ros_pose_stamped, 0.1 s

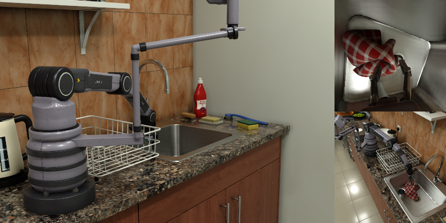R 599 -298 865, 40 -11 -91, 88 -23 41, 45. Camera -1107 -223 1381, 98 -8 -19, -9 -100 -2
pose: {position: {x: 0.5993, y: -0.2984, z: 0.8653}, orientation: {x: 0.776, y: 0.595, z: 0.126, w: 0.170}}
gripper: {position: 0.0453}

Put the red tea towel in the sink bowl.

pose: {position: {x: 0.5900, y: -0.2957, z: 0.9101}, orientation: {x: 0.779, y: 0.597, z: 0.117, w: 0.155}}
gripper: {position: 0.0512}
